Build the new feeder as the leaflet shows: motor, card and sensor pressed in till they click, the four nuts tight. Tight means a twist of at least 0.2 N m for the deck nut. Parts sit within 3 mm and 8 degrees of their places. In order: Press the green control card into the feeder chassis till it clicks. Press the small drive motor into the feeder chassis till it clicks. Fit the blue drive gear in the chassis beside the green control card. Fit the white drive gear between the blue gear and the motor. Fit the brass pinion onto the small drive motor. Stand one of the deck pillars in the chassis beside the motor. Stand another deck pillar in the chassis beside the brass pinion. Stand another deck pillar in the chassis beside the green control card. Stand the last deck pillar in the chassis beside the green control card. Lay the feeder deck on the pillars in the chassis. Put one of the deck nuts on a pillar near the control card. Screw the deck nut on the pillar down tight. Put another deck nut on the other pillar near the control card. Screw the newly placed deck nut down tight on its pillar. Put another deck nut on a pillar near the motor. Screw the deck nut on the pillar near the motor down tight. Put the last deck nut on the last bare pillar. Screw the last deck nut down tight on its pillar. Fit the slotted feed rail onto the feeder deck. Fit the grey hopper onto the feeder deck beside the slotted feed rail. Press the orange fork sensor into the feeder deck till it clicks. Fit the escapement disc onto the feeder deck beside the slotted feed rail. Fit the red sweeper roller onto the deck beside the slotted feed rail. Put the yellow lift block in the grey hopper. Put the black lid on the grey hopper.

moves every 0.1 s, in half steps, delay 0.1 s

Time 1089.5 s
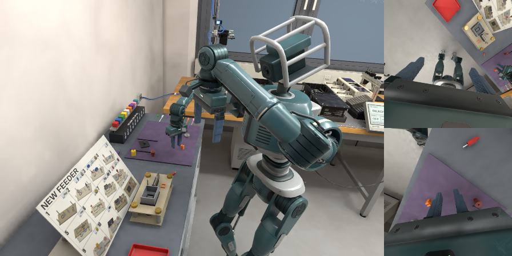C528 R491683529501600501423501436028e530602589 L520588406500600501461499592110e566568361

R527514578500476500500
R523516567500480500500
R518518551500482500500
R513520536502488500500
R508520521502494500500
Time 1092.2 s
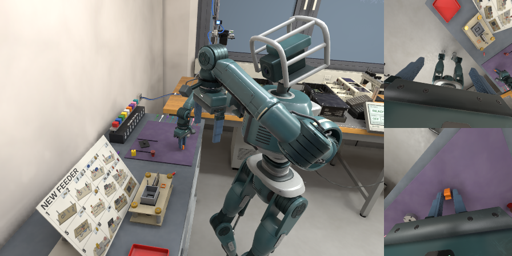C528 R499700552501600501441501419024e538595592 L520588406500600501461499592110e566568361

R500506500
hold
hold
R500500500500500500476
hold
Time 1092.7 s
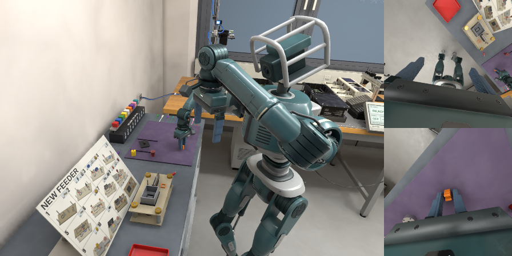C528 R499701552501600501441501419024e537595592 L520588406500600501461499592110e566568361

hold
hold
hold
hold
R500488500
R500474500e517492505
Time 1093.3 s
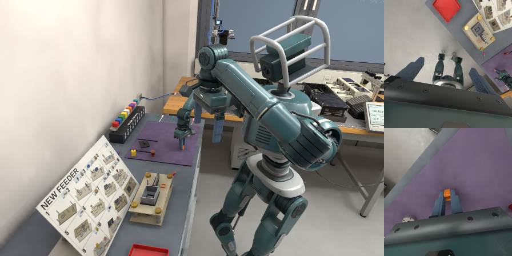C528 R499700552501600501441501419013e537595592 L520588406500600501461499592110e566568361

R499454496e526486507
R499440486500504498500
R492440461500514500500
R487450433500524500500
R481464414500530500500
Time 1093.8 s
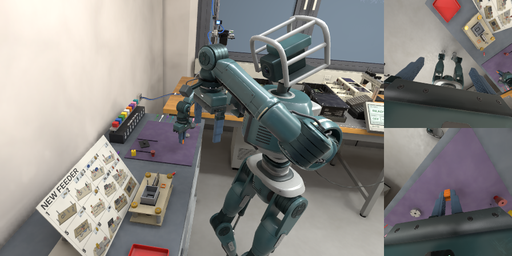C528 R498687546501600501435501424013e542592593 L520588406500600501461499592110e566567361

R482476408500532498500
R482480406500532500500
R481480404500532500500
R479482404498532500500
R479484404498532500500
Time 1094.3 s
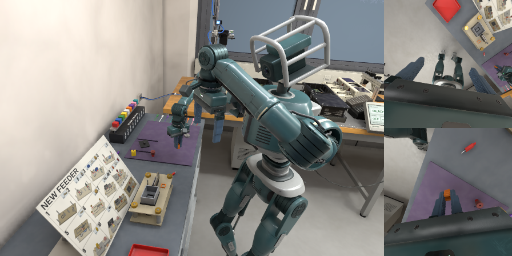C528 R493680521502600501416502446013e526605587 L520588406500600501461499592110e566567361

R481484402500532500500
R483484401500532500500
R481488404500532502500
R483490403500532500500e435532419
R485490403498532500500
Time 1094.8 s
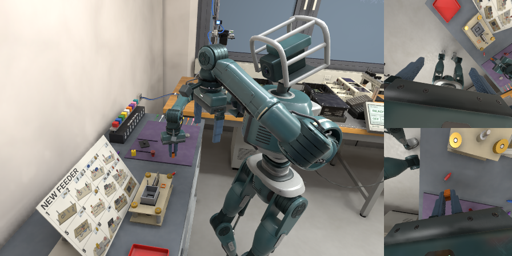C528 R487676494501600500404501473013e507618570 L520588406500600501461499592110e566567361

R485492403498530500500
R485494403500530500500
R485496403500530500500
R486496409500528502500
R488498417500524502500
